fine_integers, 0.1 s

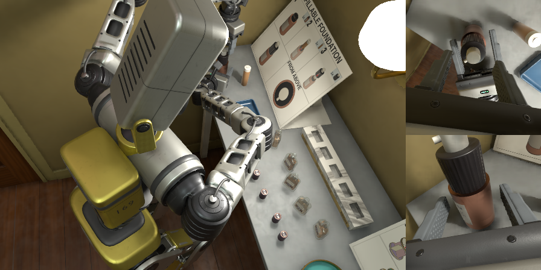R 525 243 37, 86 45 -26, 46 -89 0, 70. L 527 243 142, 0 0 -100, 0 -100 0, 56. Base. Camera -140 -389 943, 38 40 -83, 78 -63 5
52495,24319,3664,-22235,-5413,-16976,7000,52735,24309,14164,-31409,-11,-12,5645,0,0,0

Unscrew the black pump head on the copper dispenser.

53084,24547,3761,-22205,-5428,-16982,7000,52742,24311,14124,-31421,-20,-15,5645,7,0,2
